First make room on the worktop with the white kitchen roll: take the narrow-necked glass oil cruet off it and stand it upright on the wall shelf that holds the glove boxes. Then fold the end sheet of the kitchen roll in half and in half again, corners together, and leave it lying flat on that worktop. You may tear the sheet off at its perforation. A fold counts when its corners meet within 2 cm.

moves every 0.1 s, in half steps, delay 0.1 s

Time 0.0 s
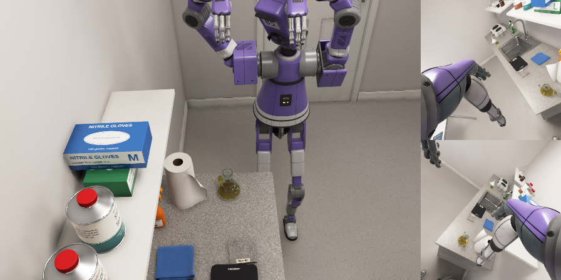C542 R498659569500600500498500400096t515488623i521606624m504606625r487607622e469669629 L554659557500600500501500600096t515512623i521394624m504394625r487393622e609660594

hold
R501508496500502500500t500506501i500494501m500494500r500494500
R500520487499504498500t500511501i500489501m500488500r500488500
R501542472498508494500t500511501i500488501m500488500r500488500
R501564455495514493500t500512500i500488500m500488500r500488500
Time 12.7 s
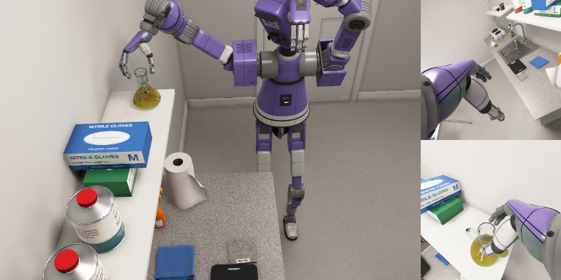C542 R424671534512588454403501476062t515508624i522586626m504586625r488586622e458679616 L556668550491599496503504600079t515500624i521406626m504406625r488405622e623664587

R503448509 L529584439491506529500t500488500i500511500m500512500r500512500
R517456505 L527584439491506529500t500493500i500506500m500508500r500507500
R532466501 L525586440490504527500t500494500i500502500m500501500r500505500
R554480497 L525586440490504527500t500499500i500501500m500502500r500502500e582572475
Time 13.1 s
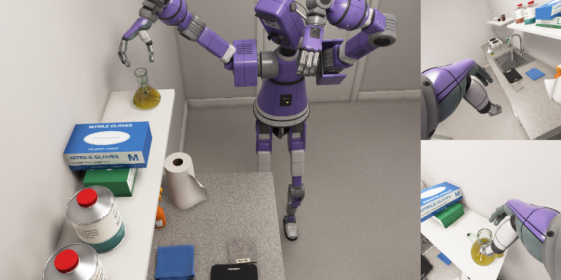C542 R427662535512588455403501476062t515508624i522586626m504586625r488586622e465674612 L561686537470595489505513599059t515490624i521416626m504416625r488416622e644678578

R573492495 L526584442490506527500t500496500i500505500m500504500r500504500e579574484
R592502495 L527582444490506527500
R602504493 L523576447492504524500t500498500i500501500m500501500
R605506490500500500500 L519560459494502519500t500493500i500503500m500502500
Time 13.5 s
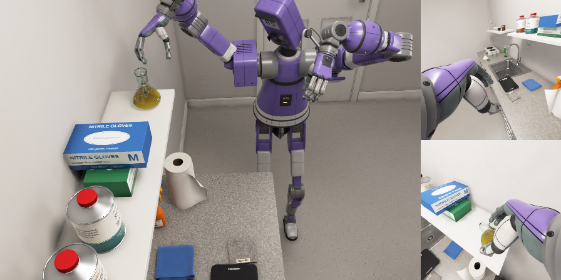C542 R445661534511588454403500476062t515508624i522586626m504586625r488586622e466672616 L565703525453587485506520598052t515487624i521420626m504420625r488420622e658694575

R600508489 L511538473496502512500t500499500i500501500m500501500
R593518488502500499500 L504518488t500495500i500504500m500503500
R584532485 L501506496t500502500i500499500m500500499
R568556478504504501500 L499500498500500500500t500502500i500499500m500499500
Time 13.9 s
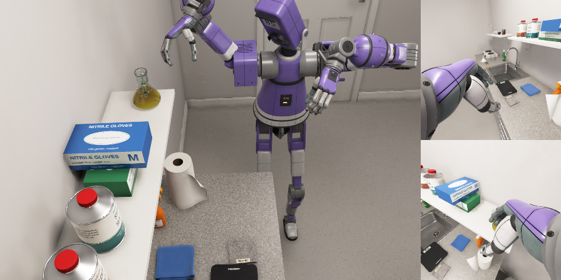C542 R466665531511589455403500476062t515508624i522586626m504586625r488586622e470669617 L567708521448584484506523597046t515483624i521422626m504422625r488420622e662699574

R552574473506506500500 Lm500499500
R542588468509506501500 L500500500
R537592468509506501500
R535588468509506501500e493512464
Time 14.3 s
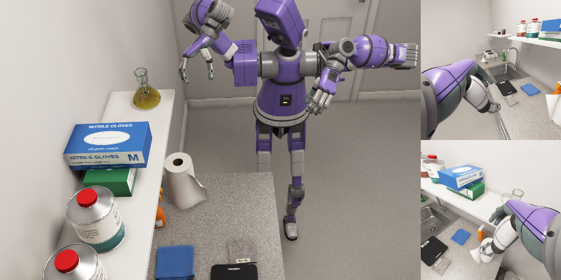C542 R475683525507591459402499481062t515508624i522586626m504586625r488586622e470669614 L567708521448584484506522597049t515485624i521421626m504421625r488420622e662699574

R534582471508506499500e489518457
R524562479506504500500
R512538487
R507516495
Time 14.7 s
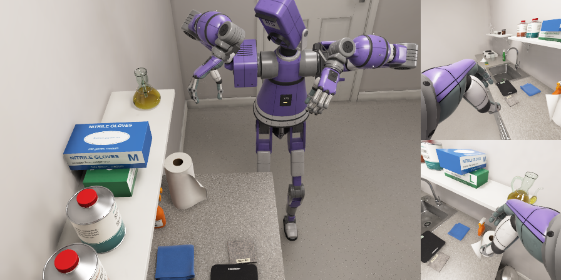C542 R481696520506593463401500484062t515508624i522586626m504586625r488586622e469672607 L567708521448584484506522597050t515485624i521421626m504421625r488420622e662699574

hold
R500500500
hold
hold
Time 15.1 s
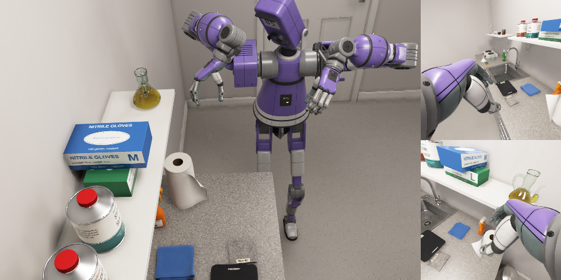C542 R481697520506593463401500484062t515508624i522586626m504586625r488586622e469672607 L567708521448584484506522597050t515485624i521421626m504421625r488420622e662699574

hold
R499506498502500499500 L499506498
R500520494e502510493 L500520494503500501500e500532477
R500536489504500501500e502522489 L501538491504500501500e498560458
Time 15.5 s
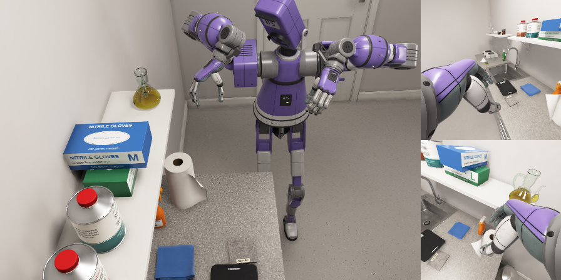C542 R481698520506593463401500484062t515508624i522586626m504586625r488586622e469672607 L567710521447584484506522597050t515485624i521421626m504421625r488420622e662701573

R500550489e497538486 L501552491e498578448
R501548496e494542496 L499548496500500500500e496576455
R499552504e493546498 L499552503e496574459
R500542506e496546499 L499542504e497564467
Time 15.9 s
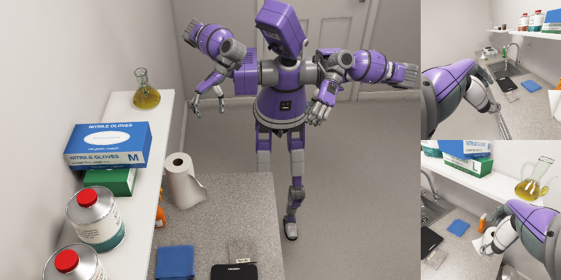C542 R481710518506593465401500484062t515508624i522586626m504586625r488586622e468681604 L567722519448584486506520598050t515485624i521421626m504421625r488420622e662718563

R499540504e497546499 L499540503e496560470
R501540502e497546499 L499540503e494560472
R501536502e499546498 L499538503e493556475
R501532502e500544500 L499534503e493552479
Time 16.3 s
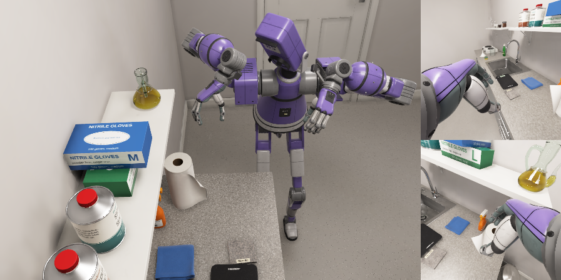C542 R481719519506593465401500484062t515508624i522586626m504586625r488586622e467691604 L567730520448584486505520598050t515485624i521421626m504421625r488420622e661730557

R499536504e500544500 L501536504e493552479
R499538504e499542503 L501536502497500499500e493552481
R501538502e501542502 L499538503e493552481
R501536502497500499500e501540504 L499536503e491550482
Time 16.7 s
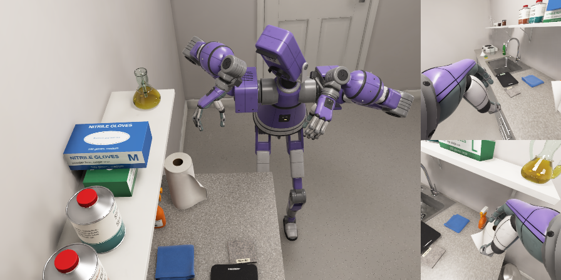C542 R481727520506593465401500484062t515508624i522586626m504586625r488586622e467700605 L567738520448584484506521598050t515485624i521421626m504421625r488420622e659741553

R499536503e502540506 L499536503e492550484
R499534504e504538505 L499534503498500501500e492550484
R501528504e508536504 L501528504e489546483
R501516502498500501500e508524506 L501516502e488534485
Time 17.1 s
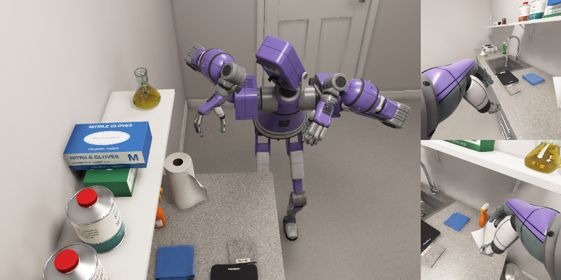C542 R481734520506593464401501484062t515508624i522586626m504586625r488586622e468709606 L567745521448584484505522597050t515485624i521421626m504421625r488420622e657752549

R499504503e506508506 L501504502e493516492
hold
hold
hold
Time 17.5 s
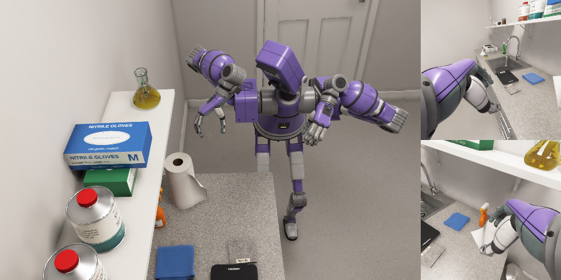C542 R481734521506593463401500484062t515508624i522586626m504586625r488586622e469710607 L567745521448584484506522597050t515485624i521421626m504421625r488420622e656754548

hold
Lt500501500i500499500
Lt500505501i499494501m500508497r500504499
Lt500514501i497486501m500522484r501521490
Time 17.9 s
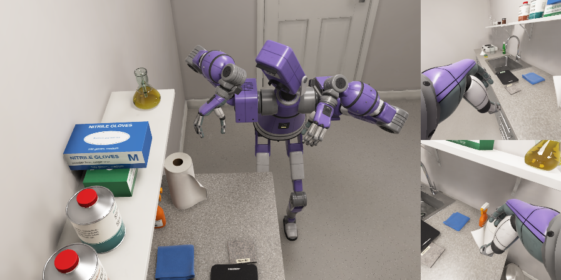C542 R481734521506593463401500484062t515508624i522586626m504586625r488586622e469710607 L567746521448584484506522597051t515487625i521419626m504422625r488421621e656754548

Lt500517500i495478499m501531466r501536472
Lt500519498i495480497m502526456r502533455
Lm502513471r501518457
Lt500509498r501504473
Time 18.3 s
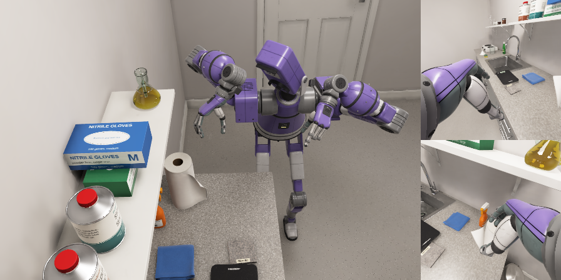C542 R481734521506593463401500484062t515508624i522586626m504586625r488586622e469710607 L567746521448584484506522597067t515508624i515395624m506456581r489460577e656754548

Lt500505499m500501494r501500490
Lm500500495r500500497
Lr500500499
hold
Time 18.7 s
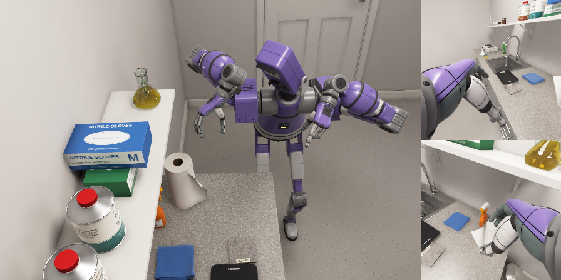C542 R481734520506593463401500484062t515508624i522586626m504586625r488586622e469710607 L567746521448584484506522597072t515513623i515394624m506456575r490460567e656754548

L495502504503502503500
L488502508507504508500
L480504516514504514500e503498503
L473504525523506522500e506496506
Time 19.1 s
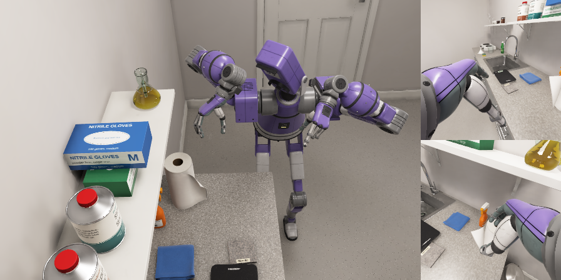C542 R481734520506593463401500484062t515508624i522586626m504586625r488586622e469710607 L564746523443581489506517598072t515513623i515394624m506456574r490460566e656754548

L466504536531508527500e506500504
L461502544542510534500e505506502
L459494551552510539500e508506504
L457484558562508543500e508502506
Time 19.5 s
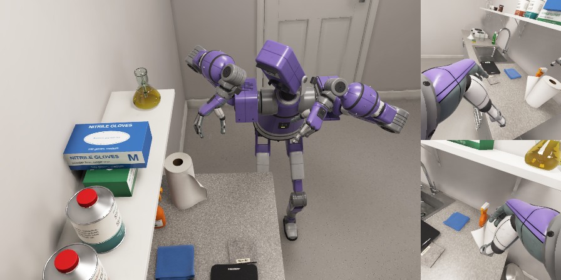C542 R481734520506593463401500484062t515508624i522586626m504586625r488586622e469710607 L555745533425565515512490599072t515513623i515394624m506456574r490460566e657754549

L457474564574508548500e508504506
L460462565587506552500e513506508
L468446558597502552500e513506508
L477432549610500552500e511508507
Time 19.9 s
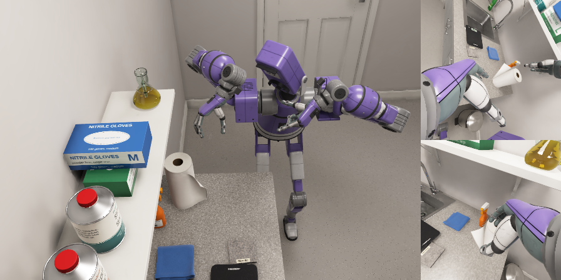C542 R481734520506593463401500484062t515508624i522586626m504586625r488586622e469709607 L546736548411515543527442577072t515513623i515394624m506456574r490460566e659755550

L486418533623500552500e510512505
L495408510633500552500e513510508
L507406485641500549500e512504510
L517410458649500548500e514508510
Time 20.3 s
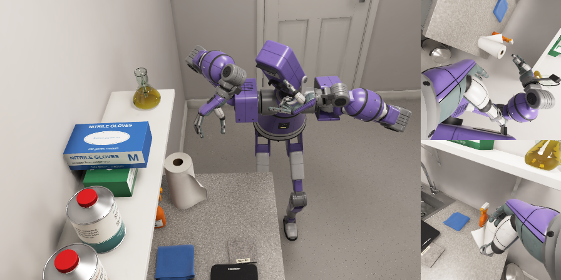C542 R481734521506593463401500484062t515508624i522586626m504586625r488586622e469710607 L545715550418447522555417504072t515513623i515394624m506456574r490460566e662756552

L522424437652502545500e512506509
L520444427653506541500
L518466419652508539500
L518490413650508538500
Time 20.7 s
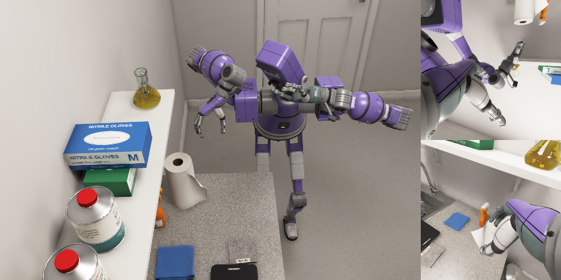C542 R481734520506593463401500484062t515508624i522586626m504586625r488586622e469709607 L550702533437439452572477435072t515513623i515394624m506456574r490460566e664756554

L514512414645508537500
L508534421645508537500
L502554429640504535500
L503570437635500532500e496488501
